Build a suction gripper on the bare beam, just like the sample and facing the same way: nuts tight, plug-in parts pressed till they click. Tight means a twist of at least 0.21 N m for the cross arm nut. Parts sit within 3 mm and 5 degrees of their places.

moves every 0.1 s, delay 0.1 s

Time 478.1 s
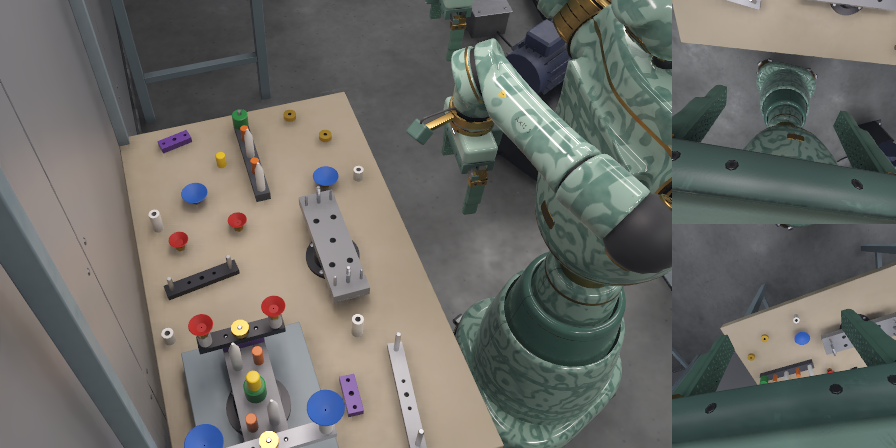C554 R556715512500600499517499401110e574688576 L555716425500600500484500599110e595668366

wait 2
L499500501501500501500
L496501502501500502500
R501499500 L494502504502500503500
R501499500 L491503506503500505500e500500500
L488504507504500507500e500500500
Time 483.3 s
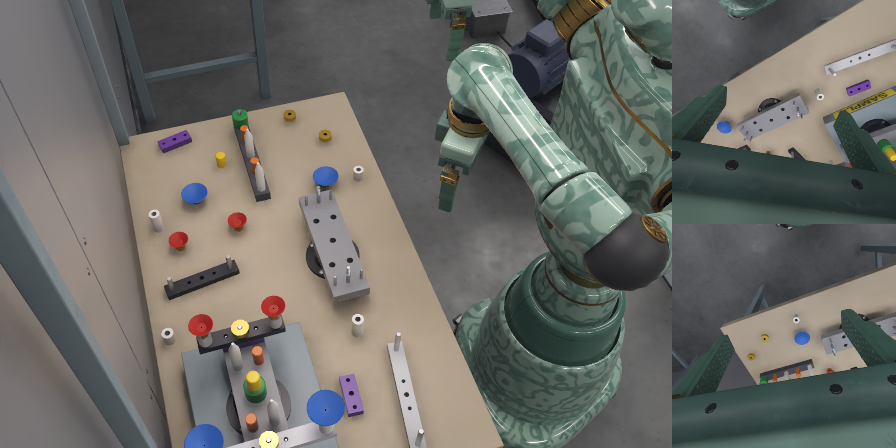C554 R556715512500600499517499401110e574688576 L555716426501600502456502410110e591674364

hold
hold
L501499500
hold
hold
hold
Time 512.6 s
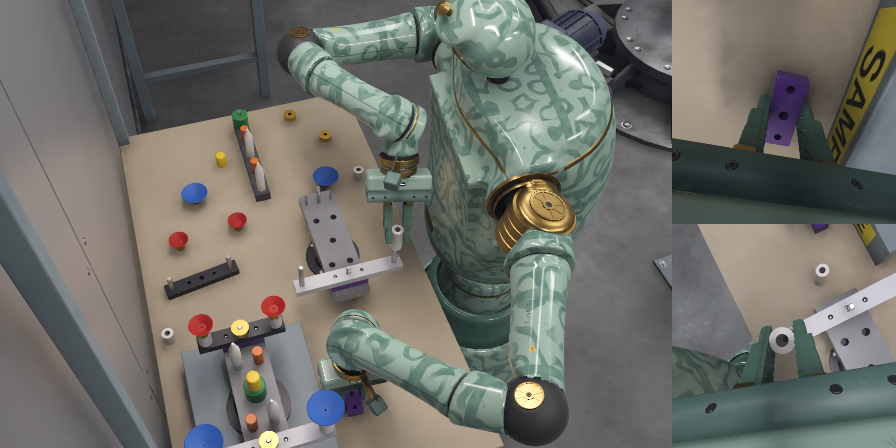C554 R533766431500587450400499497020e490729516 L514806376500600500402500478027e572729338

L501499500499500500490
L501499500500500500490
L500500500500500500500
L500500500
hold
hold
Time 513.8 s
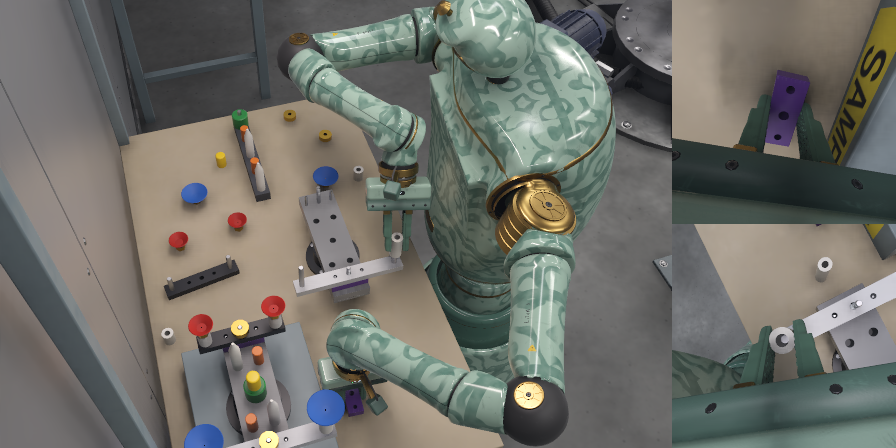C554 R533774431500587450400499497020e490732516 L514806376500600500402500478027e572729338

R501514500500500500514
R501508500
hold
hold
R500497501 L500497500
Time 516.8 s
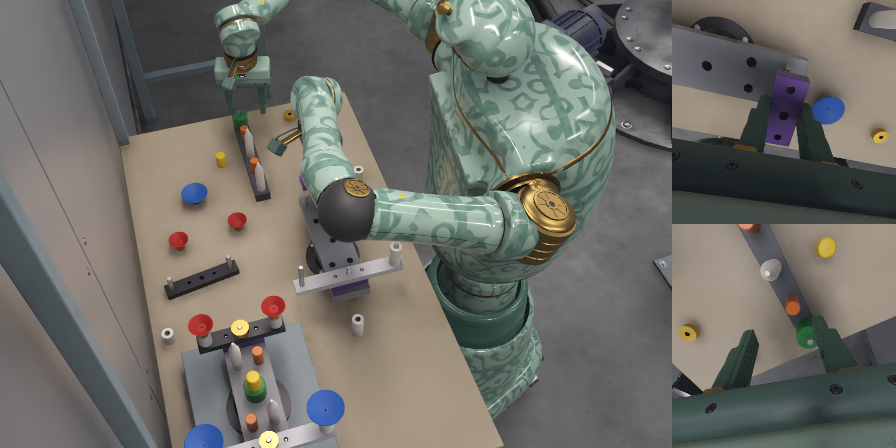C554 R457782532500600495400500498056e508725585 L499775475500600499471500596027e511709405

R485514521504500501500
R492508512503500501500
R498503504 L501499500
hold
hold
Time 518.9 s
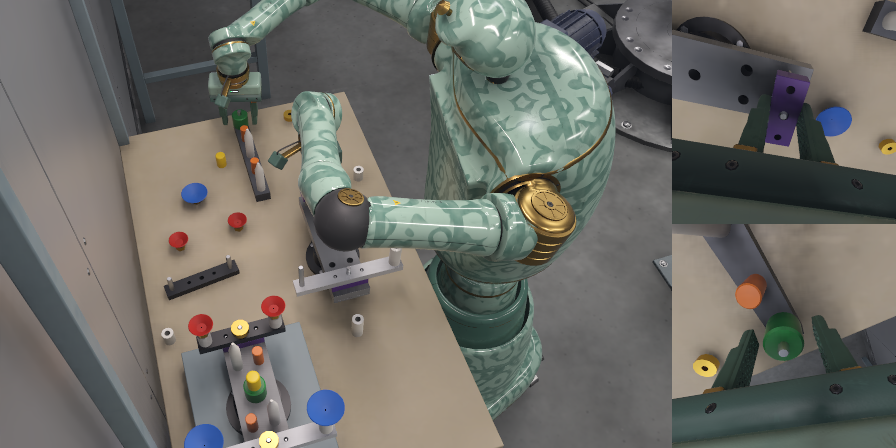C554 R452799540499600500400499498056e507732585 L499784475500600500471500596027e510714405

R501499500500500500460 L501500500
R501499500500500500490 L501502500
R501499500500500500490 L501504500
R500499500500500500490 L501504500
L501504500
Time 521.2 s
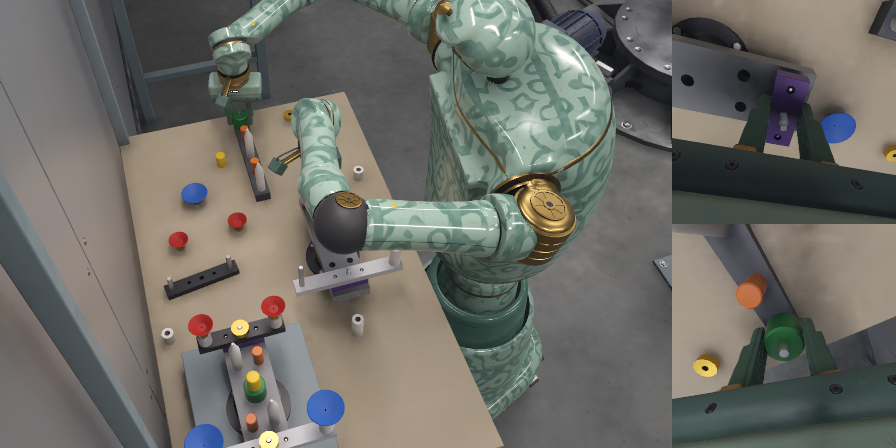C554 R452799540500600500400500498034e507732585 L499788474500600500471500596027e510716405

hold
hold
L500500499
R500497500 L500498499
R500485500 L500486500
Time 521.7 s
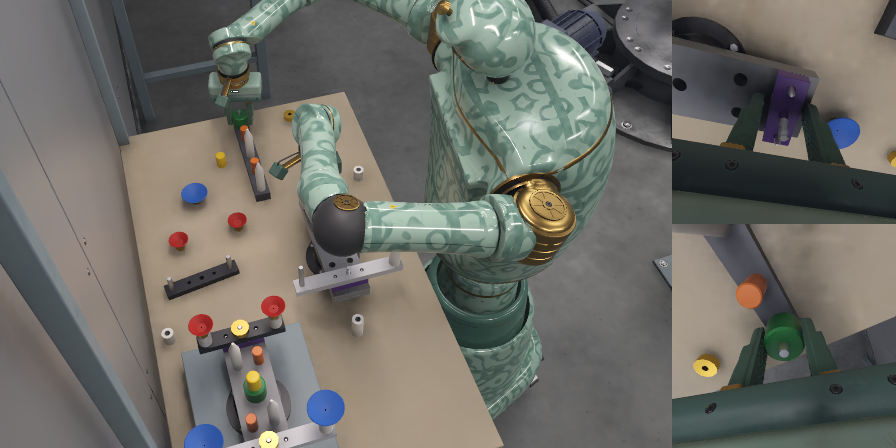C554 R452799540500600500400500498034e507732585 L499791474500600500471500596040e509718405

R501469500 L501470500
R501453500 L500454499
R502443498 L495448496
R508444487 L478465485499498502500
R516454472 L460489473499497504508
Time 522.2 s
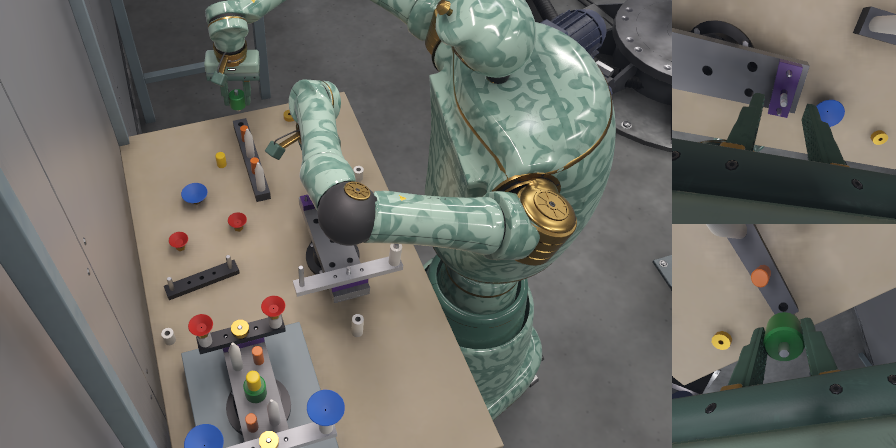C554 R452780540499600500400499498034e508724586 L498773474500600500471500596040e512707404

R524472458 L450507466499497504500
R530486449 L448514465498497504500
R533492445500500500500 L449518465498496505500
R534493444 L449519466498496505500
R534493444 L449520466498497505500
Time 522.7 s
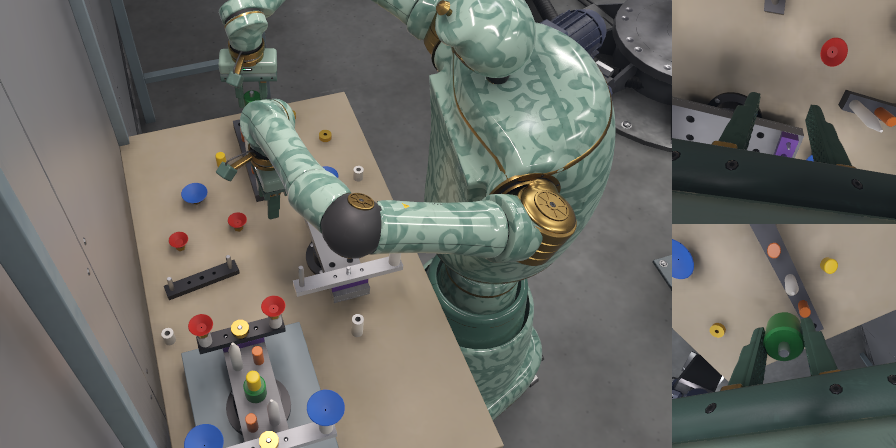C554 R465766518499600501400499498034e503717578 L473775457493600498465500594048e513708397

R534493444 L451521466498497505500
R534494444 L454523468498497505500
R533495444 L458523471498497505500
R533501445 L468519478498498504500
R533510446 L479513486499498503500
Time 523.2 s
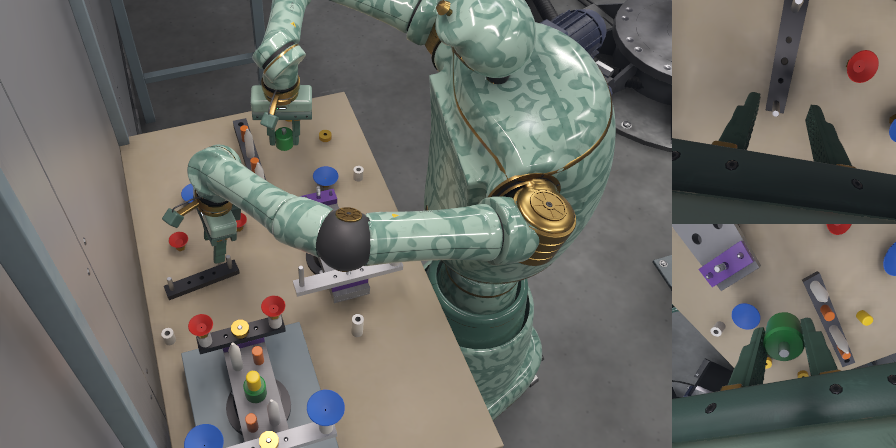C554 R482763488499600501400499498034e494714558 L447787440487599494459500591048e510719399

R532521449 L490506493
R530530451
R528533454498500500500 L500500500
R525532459e499526458
R520525469e501523468
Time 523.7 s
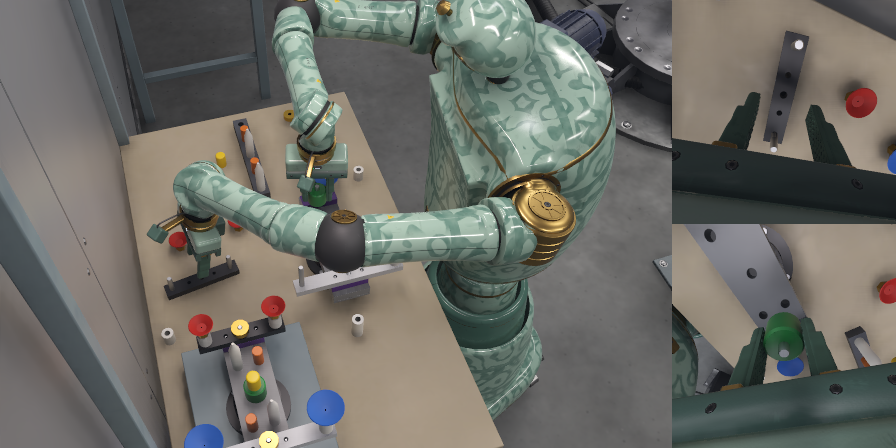C554 R498775461499600502400499498034e489722531 L442790436484599493458500591048e509722401

R514516478
R507508489
hold
R501500500
hold
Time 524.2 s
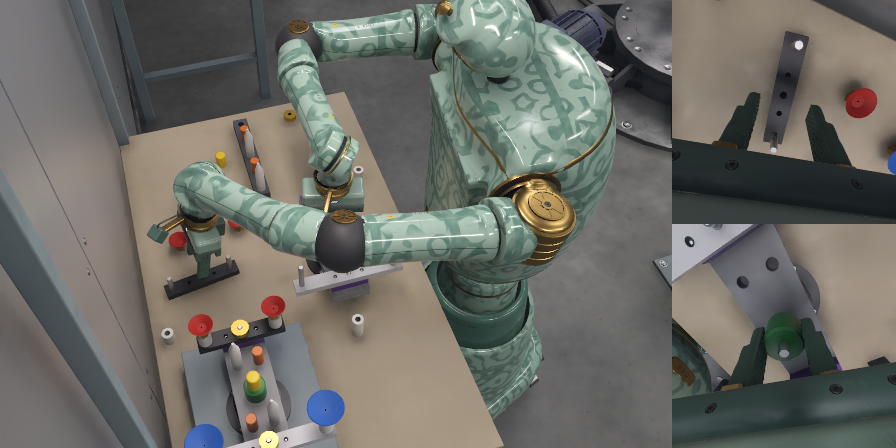C554 R504783451499600501400499498034e489728521 L441790436484598493458500591048e509722401

R501500499 L501501500
R501503500 L500509501
R501507500501500499500 L500519502
R501508500 L500524502
R501507500 L501525501
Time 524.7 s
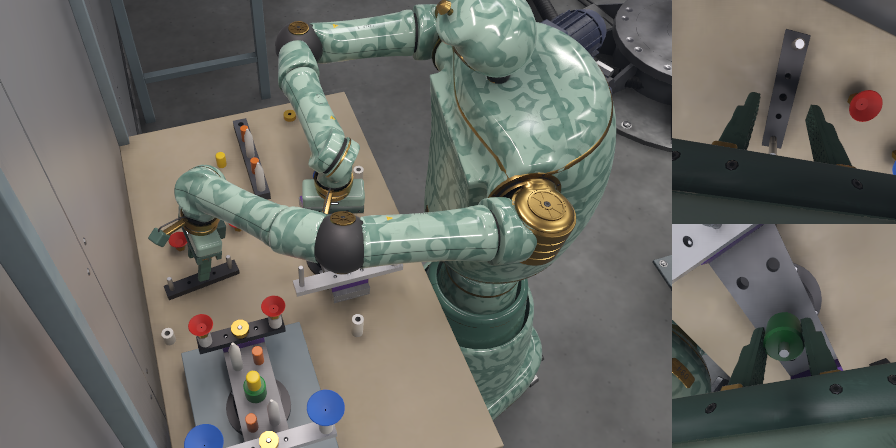C554 R504785451499600501400499498034e489729521 L441795437484599493458500591048e509725402

R501505501 L501522500
R501505501 L501519500
R501503500 L500511500
L500504500
hold
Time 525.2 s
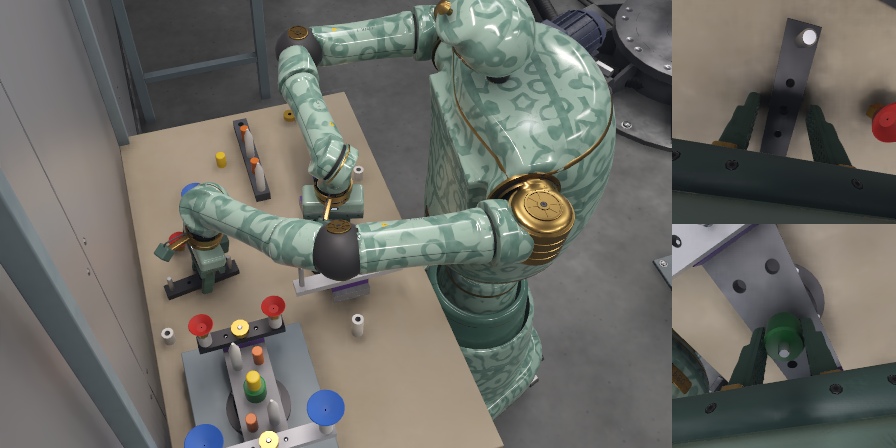C554 R504788451499600501400499498034e489731521 L441806437484599493458499591048e509731403

hold
L501499500
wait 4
R502505500 L501499500500500500460
R502512500 L501499500500500500460
R502514500 L500500500499500500461
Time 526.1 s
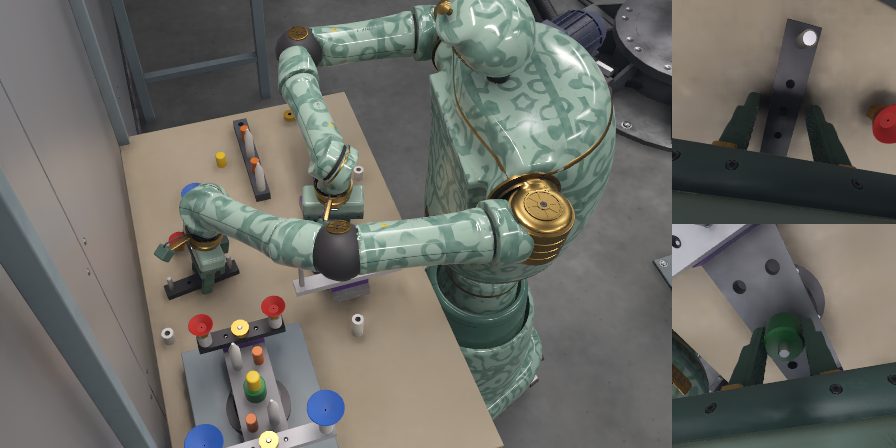C554 R504789451499600501400499498034e489732521 L441806437484599493458499591039e509731403

R502513501
R501514501 L500500500500500500500
R502512501
R502505501
R502499501
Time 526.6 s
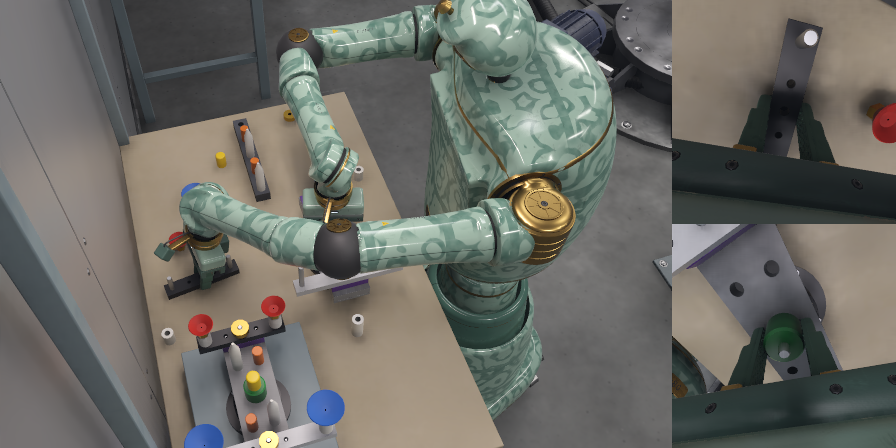C554 R504790451499600501400499497035e489733521 L442806437484599493458500591027e509732404

R502497501
hold
hold
R501499500500500500500
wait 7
R501499500500500500513
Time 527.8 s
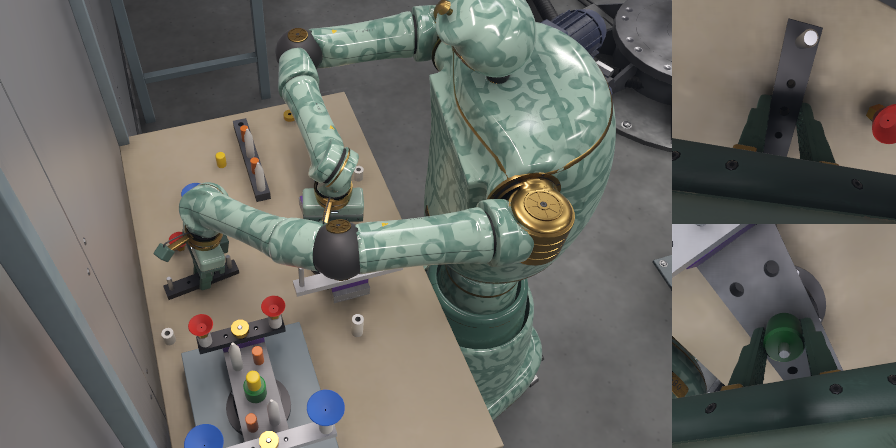C554 R504790451499600501400499497034e489733521 L441806437484599493458500591027e509731403

hold
hold
R500500500
R500497500
R501483501501500500500
R501467502
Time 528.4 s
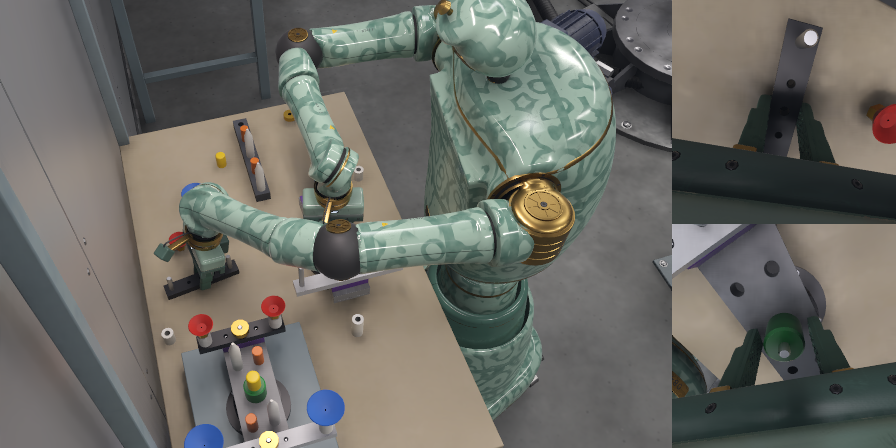C554 R504790451499600501400499497047e489732521 L441806437484599493458500591027e509731403

R500452503500501500500
R499448511501504500500
R498467532502512500500
R497492553503519500503 L501497501
R497508563504522499500e498512556 L503487503
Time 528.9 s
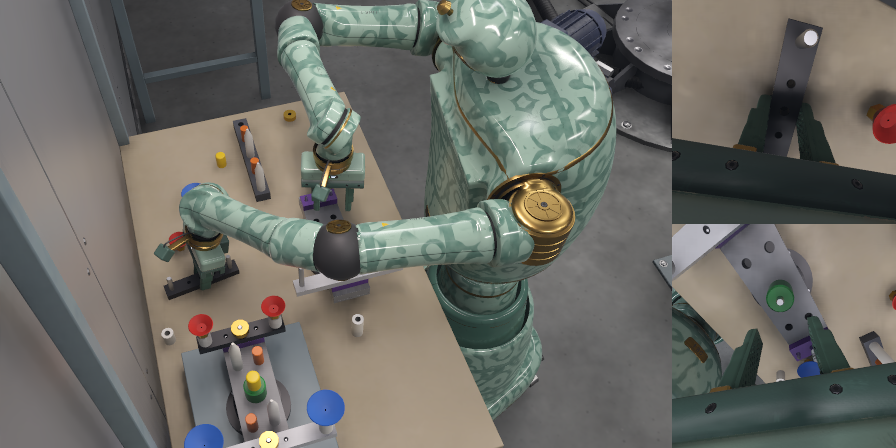C554 R504769457499600502400499506047e490719527 L441806437484599493458500591027e509731403

R497514564504523499500 L508475506
R498516564504524499500 L520467512500501500500
R499517564505524498500 L531464520500502500500
R498517564505523497500 L538465525500503499500
R498519563504523498500 L541467527500503499500
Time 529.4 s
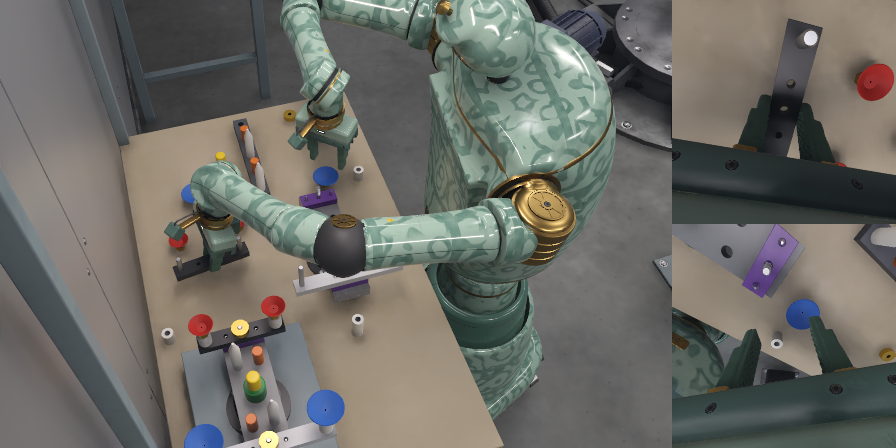C554 R502775491503600507411500546050e492725558 L449793442483598493459500591027e510721399

R498524561504523498500 L542469528500503499500
R499528558503521497500 L543469528500503499500
R499529554503520498500 L543469528501503499500
R500528548503518498500 L544472528500503499500
R500521536503513498500 L545480530500503499500
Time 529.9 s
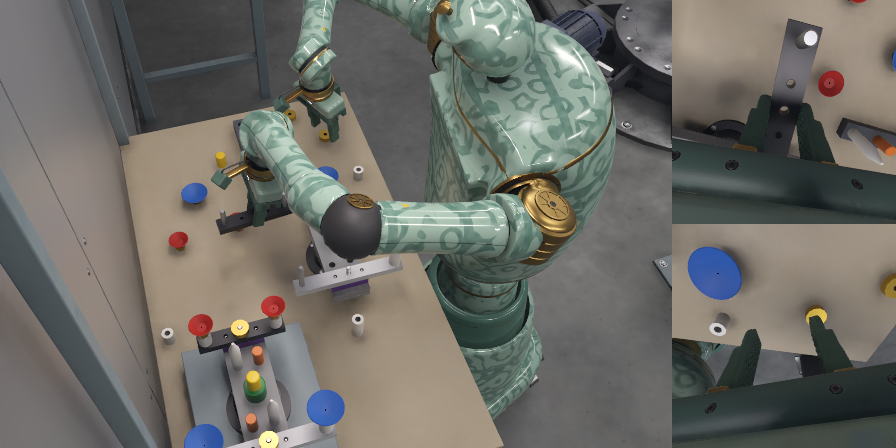C554 R501788522512599509437501578050e510732588 L471776456483598494464500593027e514707397

R500514524502508499500 L546490531500503499500
R500507511501504500500 L544502529500503499500
L540509526500503500500
L530509519
L520506512501501499500
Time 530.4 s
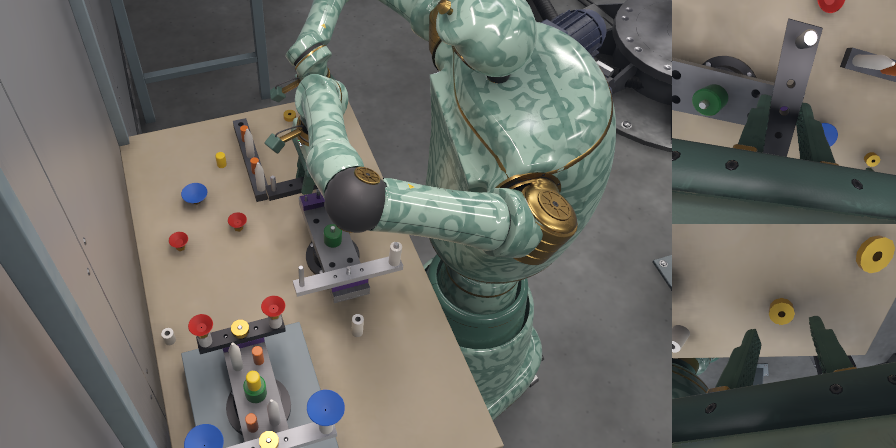C554 R501795534515599509448500586050e518735596 L494773471483598494470500595027e514702405

L510502506501501499500
hold
hold
R501501500 L500500500
R501510500 L500504500e498505499
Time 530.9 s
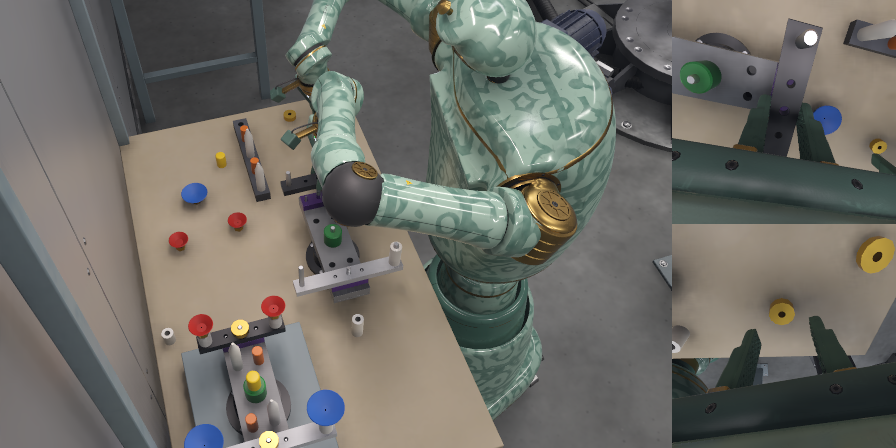C554 R501795534515599509448500586050e518735596 L500775475484599495471500596027e513702408

R502520500 L501507500e497508499
R502523499 L501508500
R501521499 L501508500
R500512500 L500509500
R501504500 L501511500
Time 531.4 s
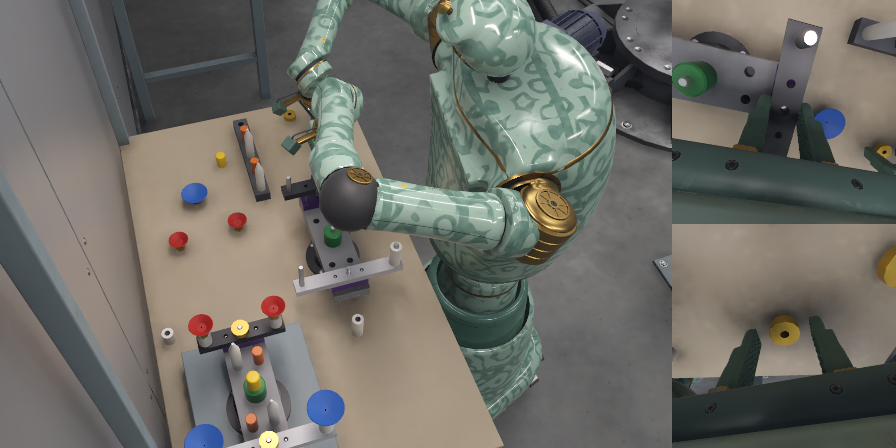C554 R501805533515598510448499586050e518738595 L500779475484599495471500596027e512706408

L501509500
R500500500 L500506500
hold
hold
hold
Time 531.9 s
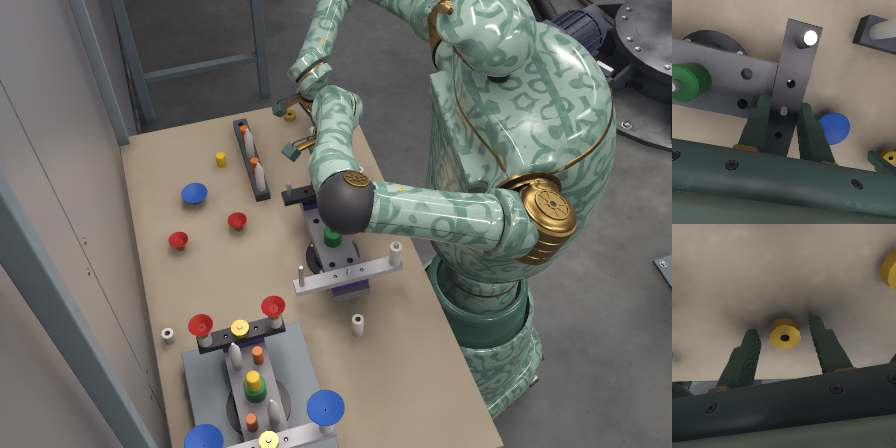C554 R501805533515598509448499586050e518739595 L500783475484599495471500596027e511708408

R501499500500500500460
R501499500500500500460 L501499499501500501500
R500500500500500500460 L501502499
R500500500500500500490 L501505500500500500500
R500500500500500500490 L501505500
R501500500500500500490 L500504500
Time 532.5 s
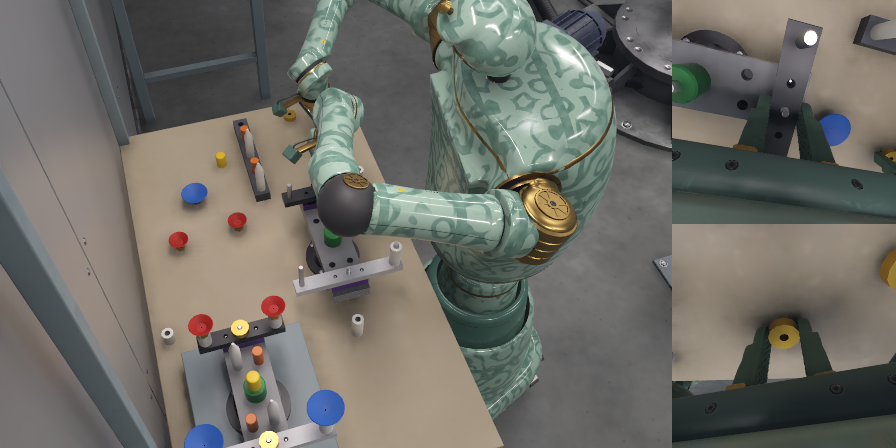C554 R501805534515598509448499586029e518739595 L500784474483598496471499596027e511709408

hold
hold
hold
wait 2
L501501500
L501503500500500500513
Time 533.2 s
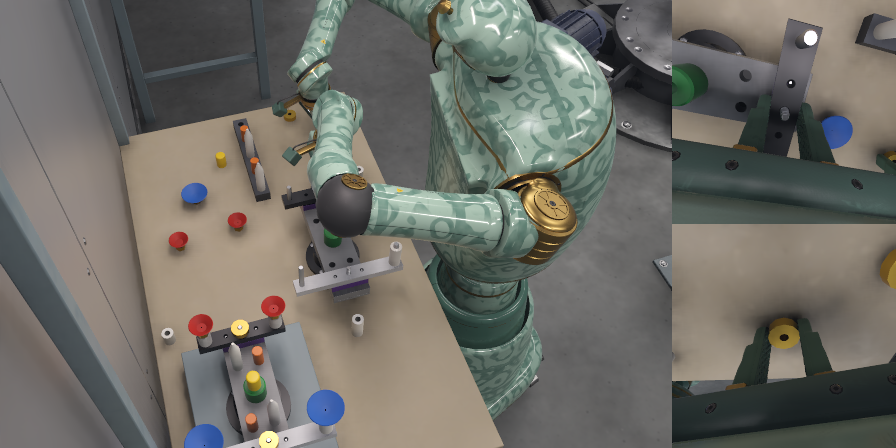C554 R501805534515598510448499586029e518739595 L500786474483599496471499596027e511710408

hold
hold
L500500500
L500498500
L501487500
R500497500 L501472499500499500500
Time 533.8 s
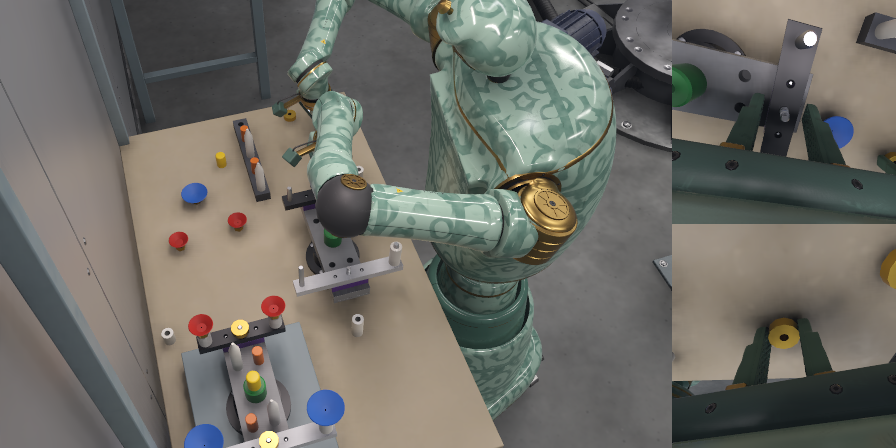C554 R501805534515598510448499586029e518739595 L500786475483599496471499596040e511710408

R500487500 L502458494500495499500
R500473498 L503452486501488499500
R502459490 L505462471501476498500
R503452479 L507478456501465497500
R503457465 L507488449501459497500
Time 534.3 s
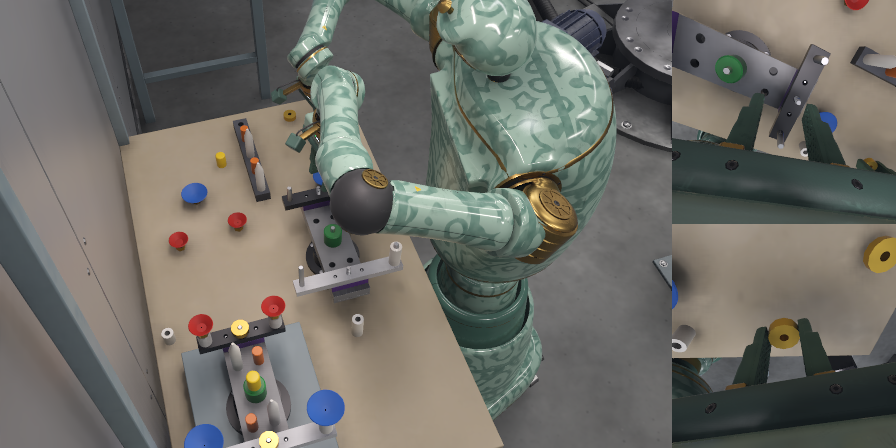C554 R502792531514599509448500586029e517735594 L501766466486599493447498585040e516699401

R505465453500500500500 L508491449501458498500
R506473446 L508492449501458498500
R506478444 L508492450501458498500
R506480442 L508492450502457498500
R507480442 L508492450502457499500
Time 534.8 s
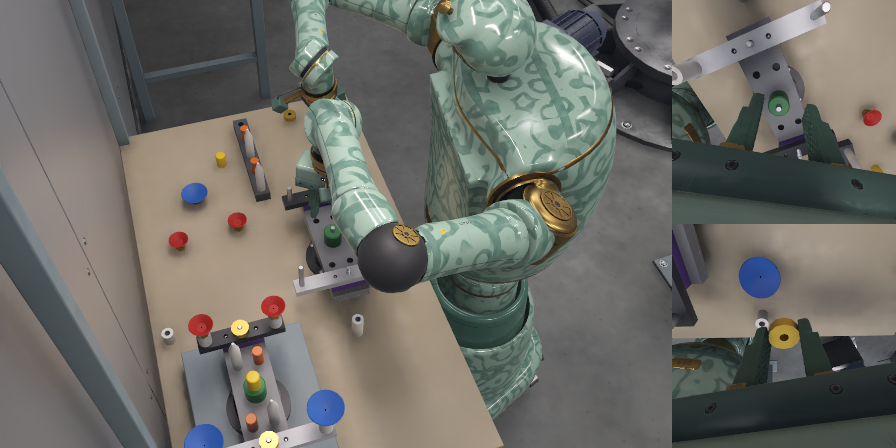C554 R504776504514599510448499586029e499729573 L505761439497599490403499523040e525698377

R507480442 L508491450501458499500
R507480442 L508491450501458499500
R507480442 L508492450501458500500
R506483441 L507494450501458501500
R506490441 L507499451501458501500
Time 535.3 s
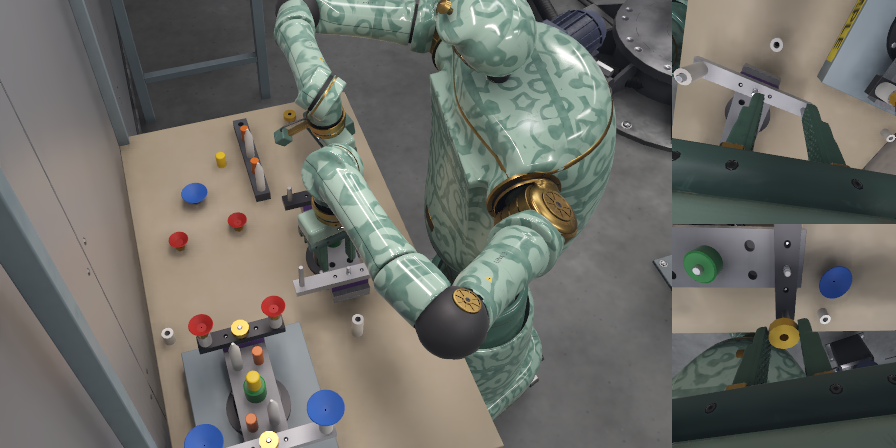C554 R507765473514599510448498586029e489723541 L509756412503600495415500448040e543702356

R507499441499500500500 L507505451501458501500
R507509441e508509445 L506511451500458501500
R506517442e512513446 L506515451500458501500
R506521445499500500500 L506516453500460502500
R505521451 L506514458499465502500
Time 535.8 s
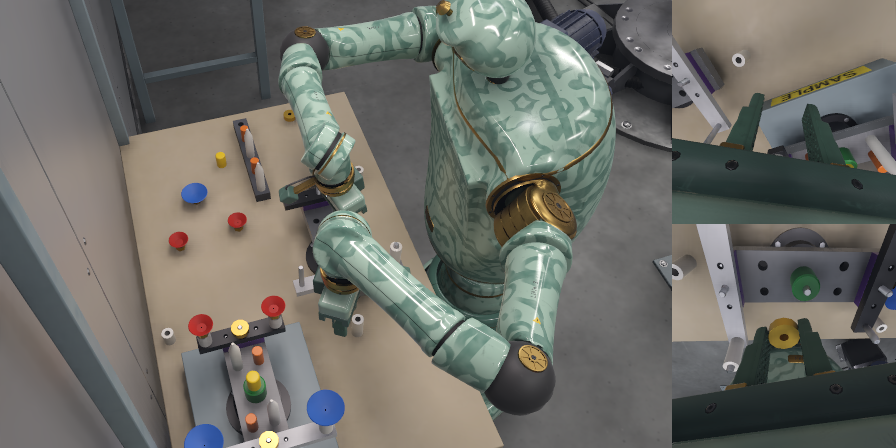C554 R510768441514598511448498586029e493723509 L511761386502600501476501403040e564713342

R504518464 L505511469499474501500
R502512477 L503508480499483500500
R500506489 L501504491499491500500
R500502497
hold
